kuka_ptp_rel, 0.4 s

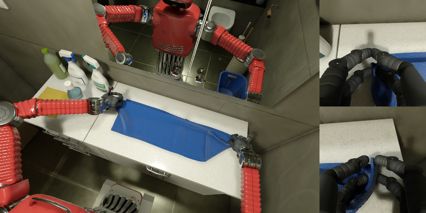R joints 89 71 -78 77 -103 48 -77, 694 -579 37, 71 -5 -70, -7 -100 0, 7, tips 18 -13 146, 18 11 145, -18 13 146, -18 -15 146. L joints 123 35 -119 101 -119 52 -13, 700 160 69, 71 -6 -70, -7 -100 0, 0, tips 19 2 147, 18 -7 148, -18 -5 147, -18 12 147. Torso joints 315. Camera 257 -206 922, 48 11 -87, 32 -95 5

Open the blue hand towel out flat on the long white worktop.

R: PTP_REL {A1 -0.16, A2 -0.01, A3 0.18, A4 -1.00, A5 0.84, A6 -0.19, A7 -1.33}
R: GRIP(24.7)
R: SET_thumb({thumb_x 0.0, thumb_y -3.8, thumb_z 0.1})
R: SET_index({index_x 0.0, index_y 3.4, index_z 0.1})
R: SET_middle({middle_x 0.0, middle_y 2.9, middle_z -0.2})
R: SET_ring({ring_x 0.0, ring_y -5.7, ring_z 0.3})
